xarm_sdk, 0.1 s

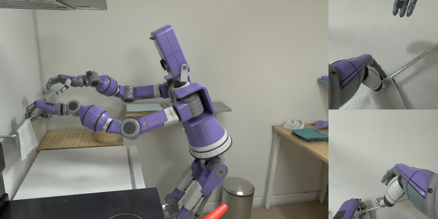R 743 -47 406, 59 66 -46, 80 -40 45, 48, tips 15 16 124, 21 78 126, 4 78 126, -12 79 122. L 830 77 296, 76 -7 -64, -64 6 -77, 8, tips 16 -33 125, 20 -57 127, 5 -56 126, -13 -55 123. Base. Camera 403 1408 724, -16 -94 -29, -99 16 2
right.set_servo_cartesian([743.1, -47.3, 405.5, 135.2, -49.9, 100.4])
right.set_gripper_position(422)
right.move_thumb(14.5, 15.6, 124.3)
right.move_index(21.3, 78.4, 125.7)
right.move_middle(3.7, 78.0, 125.5)
right.move_ring(-12.3, 78.6, 121.7)
left.set_servo_cartesian([829.7, 77.1, 296.1, -130.0, 0.3, -95.4])
left.set_gripper_position(69)
left.move_thumb(15.7, -33.3, 125.1)
left.move_index(19.9, -56.5, 126.8)
left.move_middle(4.6, -55.6, 126.5)
left.move_ring(-12.7, -54.8, 123.5)
base.move(0.0, 0.0, 0.0)

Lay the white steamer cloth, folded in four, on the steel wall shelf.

right.set_servo_cartesian([741.9, -47.4, 406.3, 135.1, -49.9, 100.5])
right.set_gripper_position(419)
right.move_thumb(14.6, 15.8, 125.1)
right.move_index(21.3, 77.7, 125.7)
right.move_middle(3.7, 78.1, 125.5)
right.move_ring(-12.3, 77.9, 121.7)
left.set_servo_cartesian([824.1, 76.7, 298.6, -130.1, 0.0, -95.3])
left.set_gripper_position(0)
left.move_thumb(18.9, -69.2, 108.3)
left.move_index(19.3, -33.0, 116.0)
left.move_middle(4.9, -43.0, 119.7)
left.move_ring(-11.7, -46.1, 120.0)
base.move(-0.2, 0.0, 0.0)
